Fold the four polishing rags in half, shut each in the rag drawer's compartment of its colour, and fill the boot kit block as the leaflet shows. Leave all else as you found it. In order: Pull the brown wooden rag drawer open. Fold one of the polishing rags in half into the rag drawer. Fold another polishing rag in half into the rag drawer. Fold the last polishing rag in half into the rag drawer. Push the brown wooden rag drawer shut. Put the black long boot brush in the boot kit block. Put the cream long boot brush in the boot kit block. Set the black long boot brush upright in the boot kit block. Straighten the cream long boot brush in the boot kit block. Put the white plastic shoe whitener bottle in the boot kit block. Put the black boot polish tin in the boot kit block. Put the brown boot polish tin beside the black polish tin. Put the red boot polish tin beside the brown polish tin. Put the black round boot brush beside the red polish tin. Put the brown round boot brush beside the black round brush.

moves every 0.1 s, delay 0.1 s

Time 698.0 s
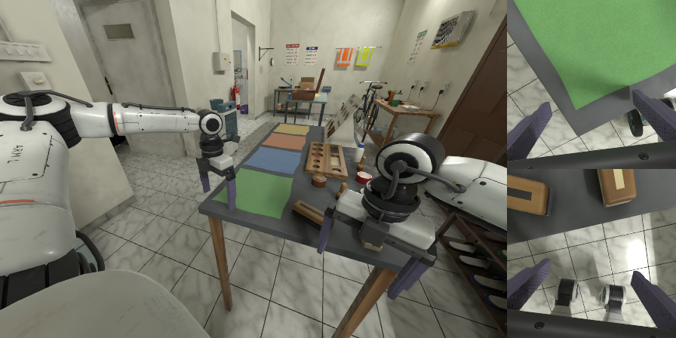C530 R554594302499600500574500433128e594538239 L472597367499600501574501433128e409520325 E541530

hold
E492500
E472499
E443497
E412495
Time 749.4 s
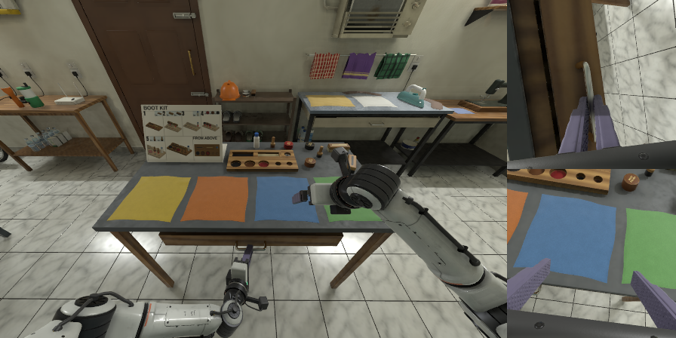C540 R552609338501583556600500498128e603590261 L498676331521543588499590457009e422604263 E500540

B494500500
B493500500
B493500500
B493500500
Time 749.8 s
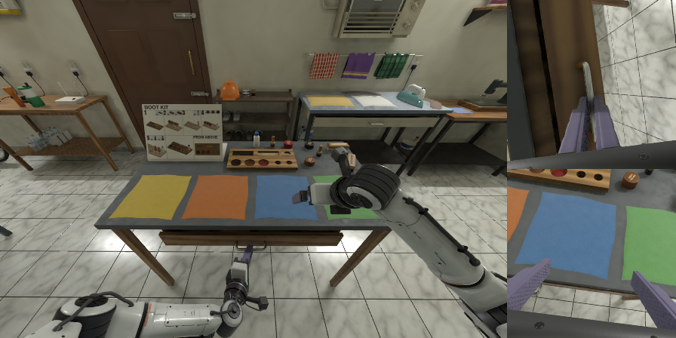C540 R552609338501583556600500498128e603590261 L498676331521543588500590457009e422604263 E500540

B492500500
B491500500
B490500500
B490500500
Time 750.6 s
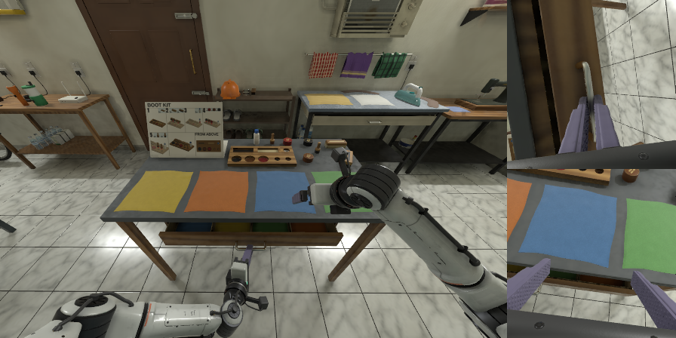C540 R552609338501583556600500498128e603590260 L498676331521543588500590457009e422604263 E500540

B487500500
B487500500
B487500500
B486500500
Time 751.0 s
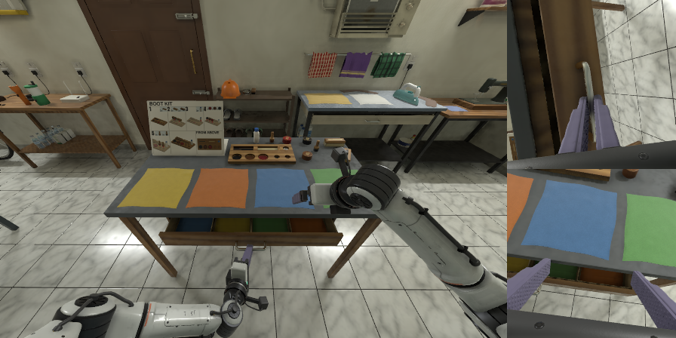C540 R552609338501583556600500498128e603590260 L498676331521543588500590457009e422604263 E500540

B486500500
B485500500
B485500500
B485500500
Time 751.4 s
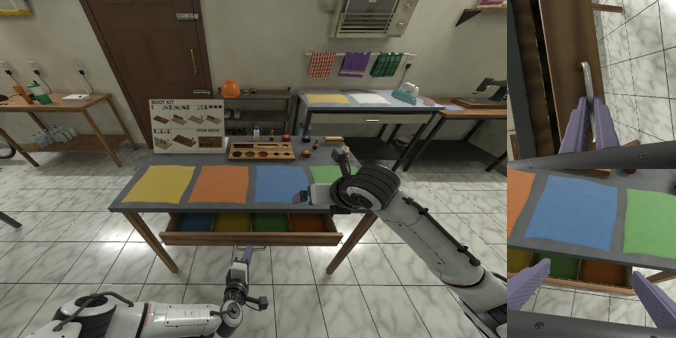C540 R552609337501583556600500498128e603590260 L498676331521543588500590457009e422604262 E500540

B485500500
B484500500
B484500500
B483500500
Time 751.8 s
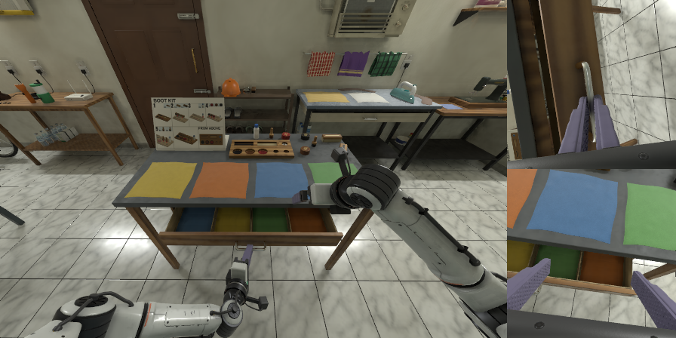C540 R552609338501583556600500498128e603590260 L498676331521543588500590457009e422604262 E500540

B483500500
B483500500
B484500500
B483500501
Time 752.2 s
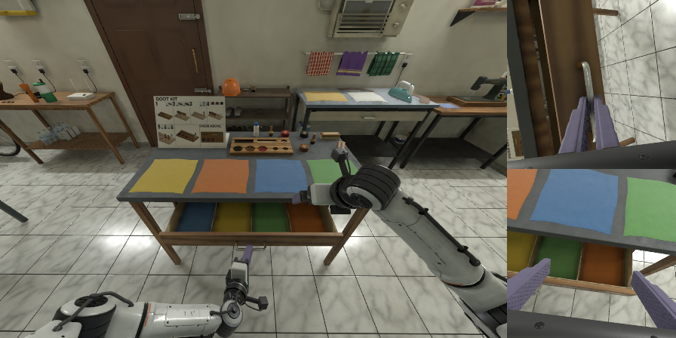C540 R552609338501583556600500498128e603590260 L498676332521543588500590457009e422604263 E500540

B483500501
B483500500
B483500500
B482500500
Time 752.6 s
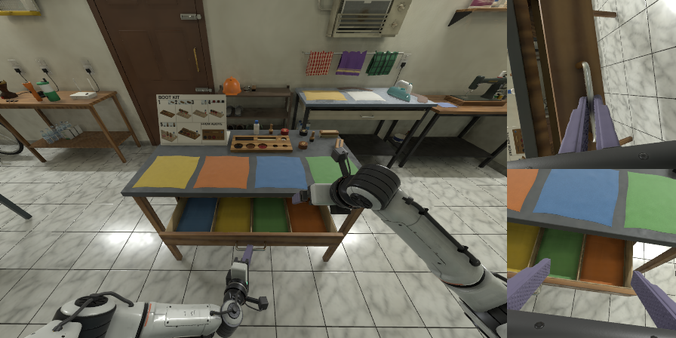C540 R552609338501583556600500498128e603590260 L498676331521543588499590457009e422604262 E500540

B482500500
B483500500
B483500500
B483500500
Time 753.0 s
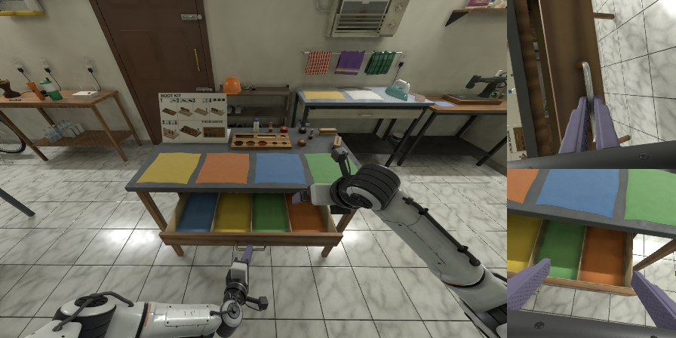C540 R552609338501583556600500498128e603590260 L498676331521542588499590457009e422604262 E500540

B483500500
B483500500
B483500500
B483500500
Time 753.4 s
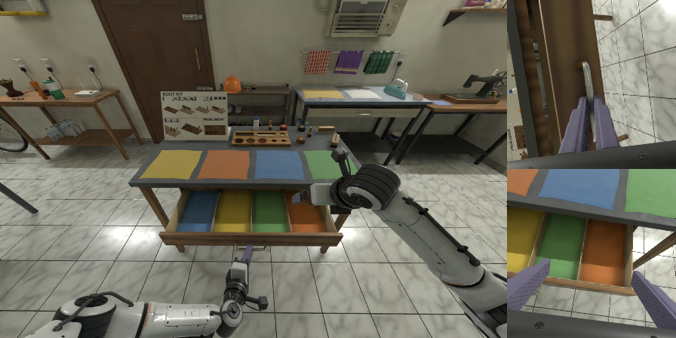C540 R552609338501583556600500498128e603590260 L498676331521542588499590457009e422604262 E500540

B484500500
B484500500
B484500500
B484500500
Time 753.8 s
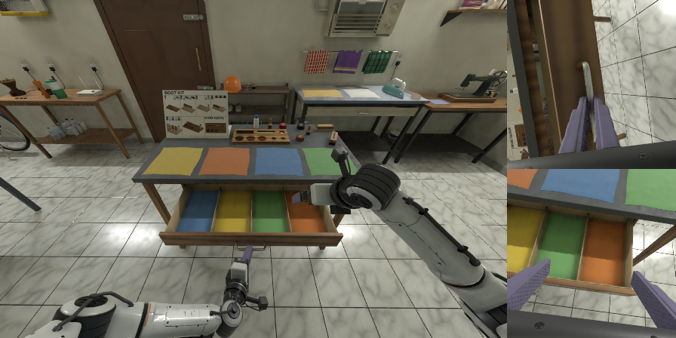C540 R552609337501583556600500498128e603590260 L498676331521542588499590457009e422604262 E500540

B485500500
B485500500
B485500500
B486500500
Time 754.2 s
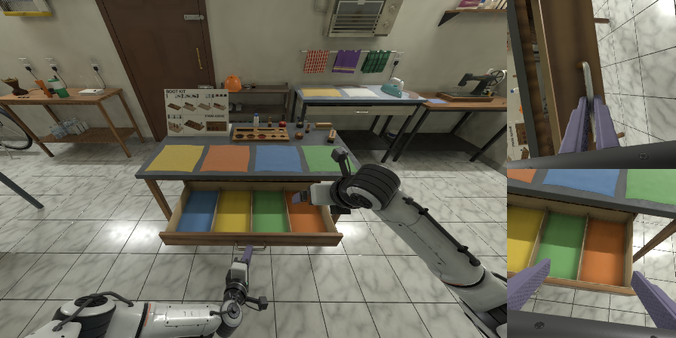C540 R552609338501583556600500498128e603590260 L498676331521542588499590457009e422604263 E500540

B486500500
B486500500
B487500500
B488500500
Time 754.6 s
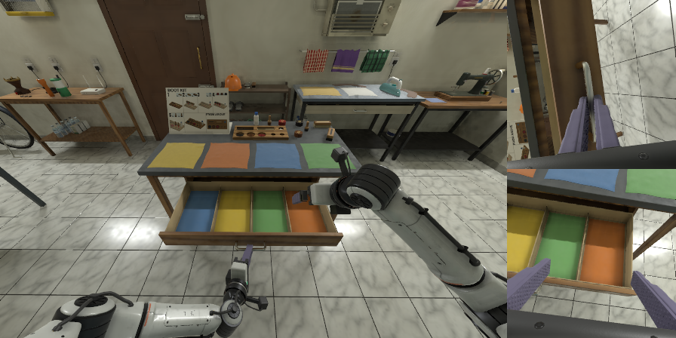C540 R552609338501583556600500498128e603590260 L498676332521542588500590457009e422604263 E500540

L500500496 B503500500
hold
hold
hold
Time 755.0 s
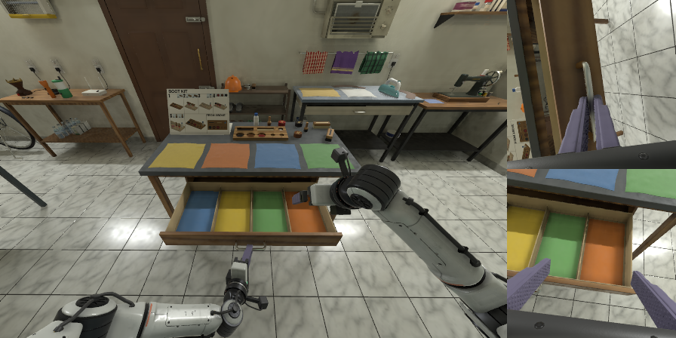C540 R552609337501583556600500498128e603590260 L498675331521542588500590457009e422604263 E500540

L500500499
hold
hold
hold
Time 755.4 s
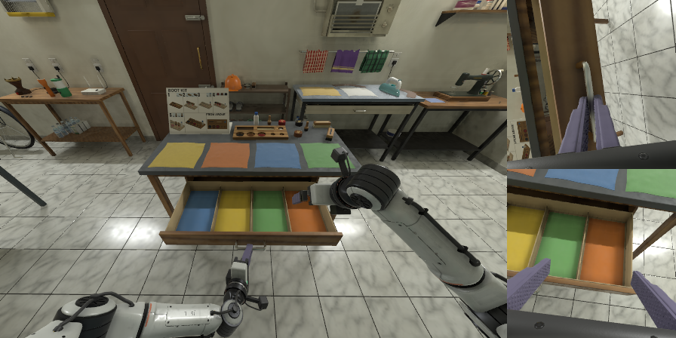C540 R552609338501583556600500498128e603590261 L498676332521542588500590457009e422605264 E500540

hold
hold
L500500500500500500500
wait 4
E500505
E500524
E500553
E500580
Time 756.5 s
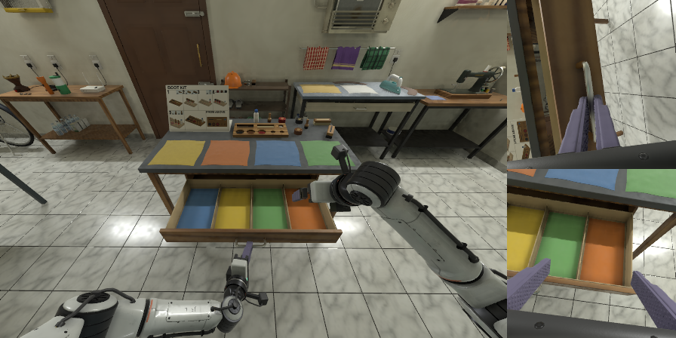C543 R552607338501583556600500498128e603589262 L498674333521542588500590457009e422603264 E500543

E500589
E500576
E500547
hold
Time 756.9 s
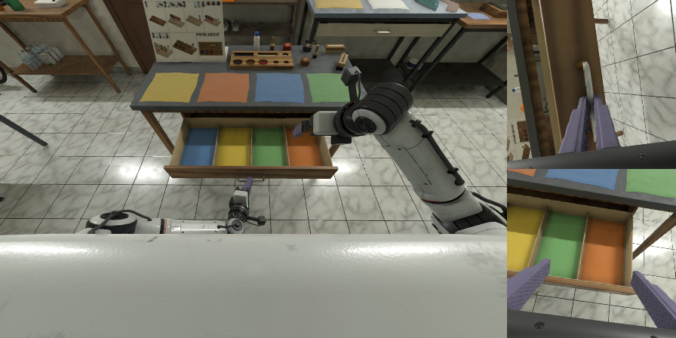C563 R552601343501583556600500497128e603583266 L499668338522542588499590457009e422597269 E500563

hold
hold
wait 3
L500500500500500500526
hold
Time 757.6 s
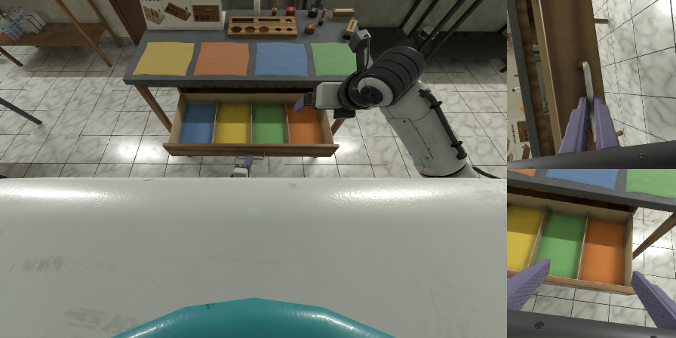C566 R552600343501583556600500497128e603582267 L499667338522542588499590457009e422596270 E500566

hold
hold
hold
hold
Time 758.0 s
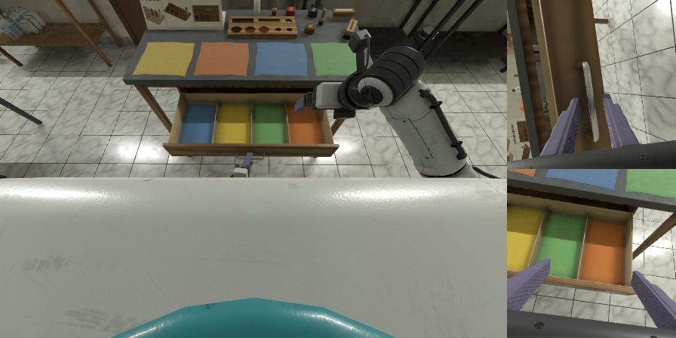C566 R552600343501583556600500497128e603582267 L499667338522542588499590457035e422596270 E500566

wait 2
L499498497
L498496493
R499500500500499500500 L497494490499500500500
R499500500499497499496 L496492488498500500500
R499500499498495498500 L495488487497500501500
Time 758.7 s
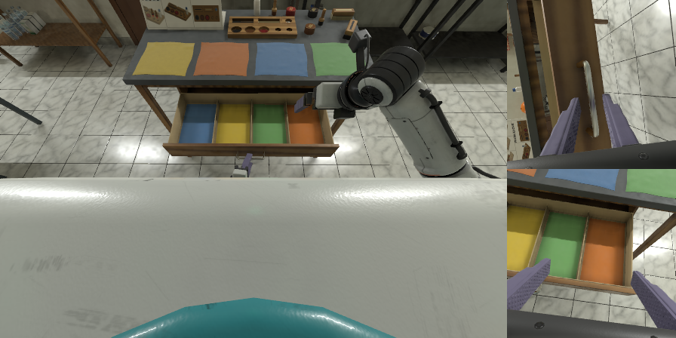C566 R552600343501583556600500499128e604582267 L498665335522543588499590456035e419596269 E500566

R498499499498494498491 L492485487496499501500
R496499499498492498500 L492483489494499501500
R496499499497489497493 L491482491492499501500
R496499499496487496500 L490481493491499501500
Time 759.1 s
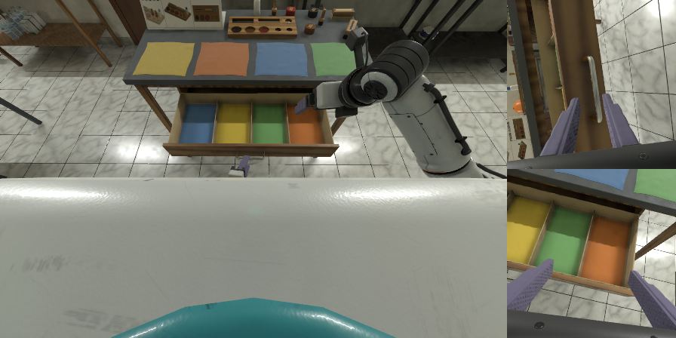C566 R551600343497585553599497510113e605580268 L494658330520550584498586449035e411593270 E500566

R495499499496487496494 L490482495490499502500e485486510
R495499498495487496500 L490482497490499502500
R495499498495486495494 L490482498490499501500
R495499498496486495500 L491481497490499501500
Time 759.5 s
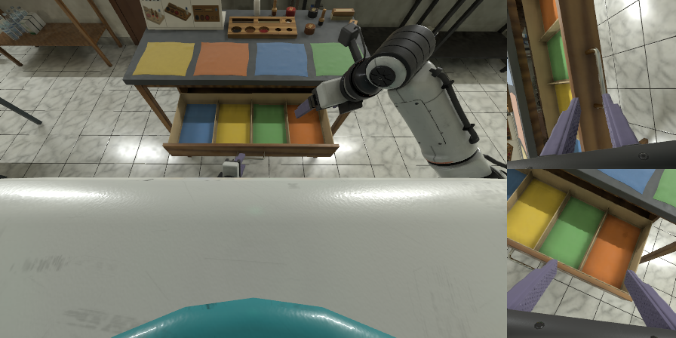C566 R549600342493589546595492531101e605577272 L490650327517563576497577436035e405587274 E500566

R495499498496486496494 L491481497490499502500
R495499498496486496500 L490481498490498502500
R495499499496486496493 L490481498490498502500
R495499499495486496500 L491481499489499502500
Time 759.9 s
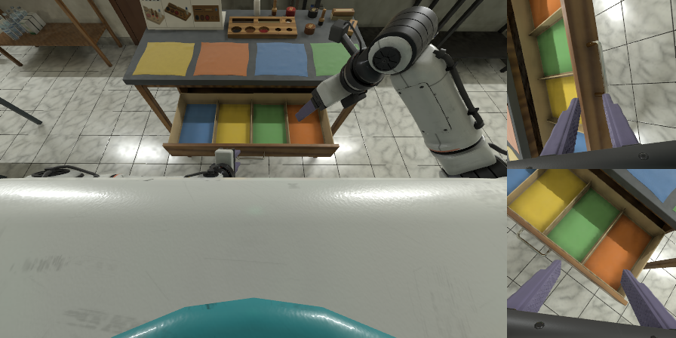C566 R546599342489592538585489551088e604574275 L485642326514574565496566425035e401581278 E500566

R494498498495486495493e499487512 L491480502489499502500
R494498499496486495500e502482512 L492479504490499502500
R494498499496486496493e503481511 L492478506490499502500
R494498499496486496500e499485511 L492477508490499502500
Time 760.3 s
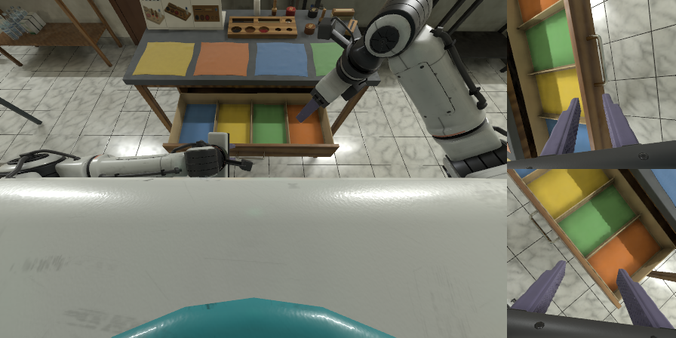C566 R544599341489595529571487569074e605567281 L482632327511584553495554416035e400574284 E500566

R494498500496486496493e496486512 L492477510489499501500
R493498500495486496500e494487512 L492477510489499501500
R494498500495486496493e494486512 L492477510490499502500
R494498499496486496500e496483512 L492477510490499502500
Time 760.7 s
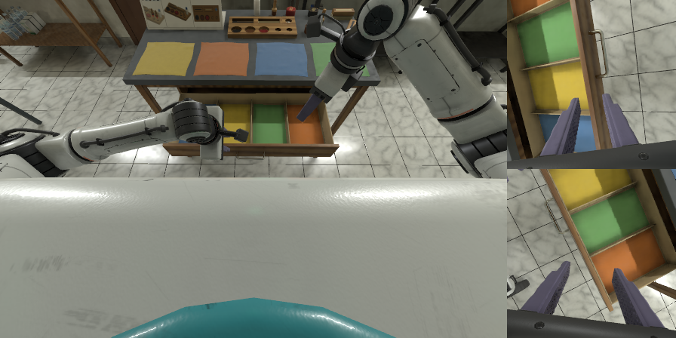C566 R541598341489598519553489584060e603561286 L478622331508592539495539408035e400566289 E500566

R494498500496486496493e496482511 L492476510489499502500
R494498500496486496500e492485511 L492476510489499502500
R494498500496486496493e491486511 L492476510490498502500
R494498500496486496500e492484511 L492476510490498501500
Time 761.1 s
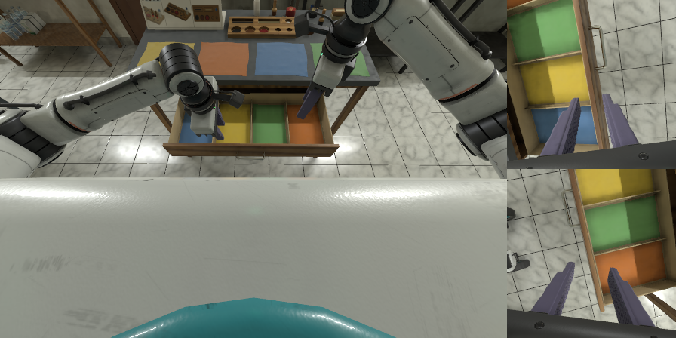C566 R539597341492599511533492594046e600553291 L475611336504597523496524403035e403559295 E500566

R495498500496487496495e491482511 L492476510490499501500
R495498500496488496500e490486509 L492478509491499502500
R495498500497488496496e491487508 L494480508492499502500e508478511
R496499500497490497500e493488507 L495484506493499501500e504475509
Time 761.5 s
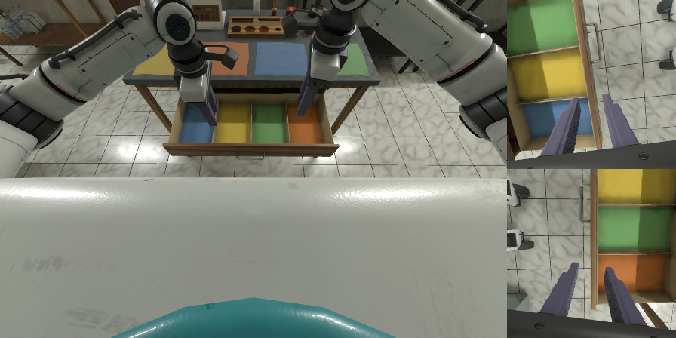C566 R537596341497600503513497599037e596547295 L472601340502600509497509400035e407551300 E500566

R498499500498493498500e495490505 L496487505495500501500e503478507
R498499500499495499500 L497491504496500501500e503487504
R498499500499497499500 L498494503
hold
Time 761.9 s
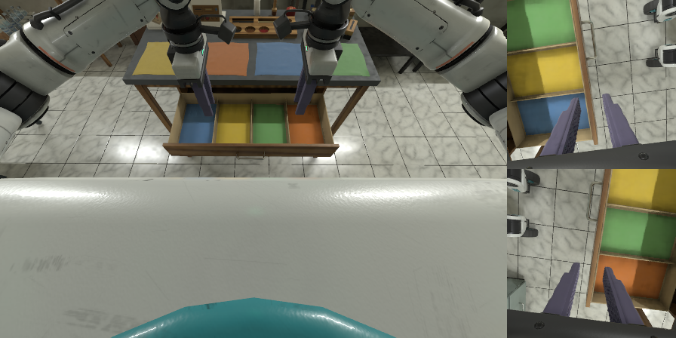C566 R535596341500600500503500600037e594544297 L470596342500600501497501400035e408544302 E500566

R500500500500500500503
hold
hold
hold
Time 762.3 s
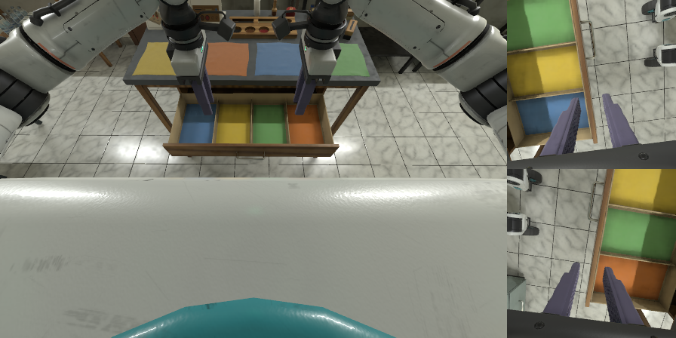C566 R535596341500600500503500600040e594544297 L470595343500600501497501400035e408544302 E500566

R500500500500500500496
hold
hold
R500502500500500500506 L500502500
R500508500e500508500 L500508500e500507500
